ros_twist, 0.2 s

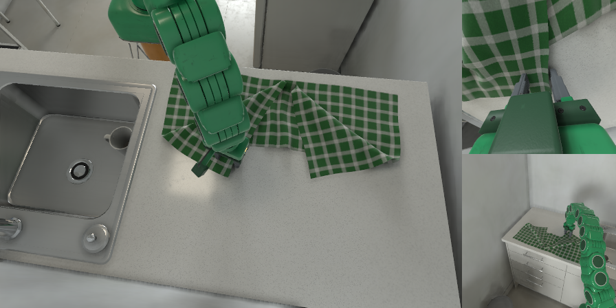R 425 -630 923, 1 1 -100, 95 -31 0, 45. Camera 491 -854 1564, -9 34 -93, 99 13 -5

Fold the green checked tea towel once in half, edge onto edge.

twist: {linear: {x: -0.013, y: 0.008, z: 0.000}, angular: {x: -0.01, y: 0.02, z: 0.00}}
gripper: {position: 0.037}
